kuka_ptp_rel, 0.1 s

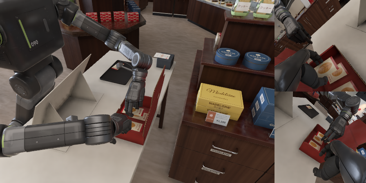R joints 55 46 -61 79 106 -69 -69, 480 -196 941, 0 11 -99, 3 99 11, 25, tips 15 19 124, 15 74 125, 6 44 75, -10 40 66, -22 39 60. L joints 56 15 -62 73 79 -68 -49, 489 -30 922, 4 -1 -100, 4 100 0, 44, tips 16 -18 124, 24 -77 126, 7 -77 125, -10 -43 56, -22 -42 51. Torso joints 390. Base. Camera 667 -560 1470, -22 75 -62, 96 29 1

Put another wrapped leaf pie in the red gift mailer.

R: GRIP(25.4)
L: PTP_REL {A1 -1.24, A2 -0.81, A3 -0.25, A4 -2.24, A5 -0.37, A6 1.38, A7 -2.01}
L: GRIP(29.4)
